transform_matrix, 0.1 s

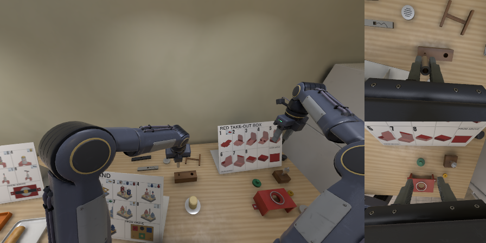R 491 -458 325, -1 0 -100, 22 -97 -1, 48. L 483 14 185, 24 2 -97, 9 -100 0, 15. Base. Camera 60 -3 744, 80 -1 -60, -1 -100 0
right matrix: 0.975 0.224 -0.007 0.491 0.224 -0.975 0.004 -0.458 -0.006 -0.006 -1.000 0.325; gripper: 0.048
left matrix: 0.966 0.089 0.244 0.483 0.086 -0.996 0.023 0.014 0.245 -0.001 -0.970 0.185; gripper: 0.015
base: 0.000 0.000 0.000

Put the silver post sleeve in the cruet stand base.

right matrix: 0.975 0.224 -0.005 0.491 0.224 -0.975 0.004 -0.458 -0.004 -0.005 -1.000 0.326
left matrix: 0.965 0.089 0.246 0.483 0.087 -0.996 0.022 0.015 0.247 0.000 -0.969 0.191; gripper: 0.000
